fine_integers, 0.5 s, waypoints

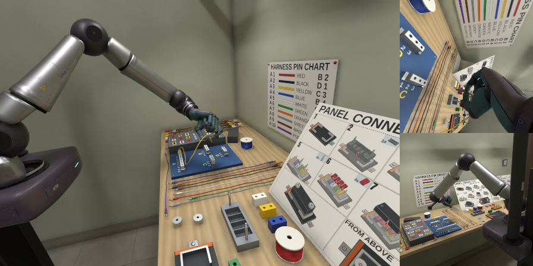R 603 116 138, -11 -71 -69, 95 -28 13, 0, tips 18 37 106, 19 53 108, 6 45 63, -10 43 55, -22 42 50. Base. Camera 482 -495 405, 13 93 -35, 98 -18 -12
60306,11632,13829,20106,14214,-7315,0,1800,3733,10552,1888,5350,10759,624,4471,6293,-976,4271,5550,-2229,4163,5043,0,0,0

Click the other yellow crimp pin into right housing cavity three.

61526,13483,8264,16500,16429,-8591,0,1815,4358,10199,1992,4683,10325,622,4470,6303,-988,4252,5479,-2199,4154,5041,-16,4,7
